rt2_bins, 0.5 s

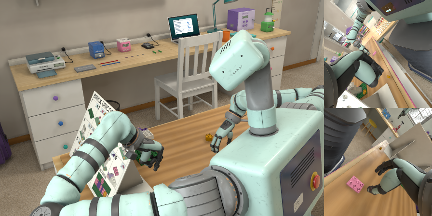R 347 -275 84, 2 3 -100, 27 96 3, 44, tips 12 11 105, 20 68 105, 6 68 105. L 349 99 212, -1 -3 -100, 26 97 -3, 0, tips 18 -37 67, 15 -40 105, 5 -37 63. Base. Camera -204 643 797, 61 -65 -45, -74 -67 -4

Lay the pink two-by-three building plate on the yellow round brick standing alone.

0 112 119 116 128 129 129 116 128 128 128 128 128 128 128 128 128 128 128 128 128 128 128 255 128 128 128 128 128 128 128 128 128 128 128 128
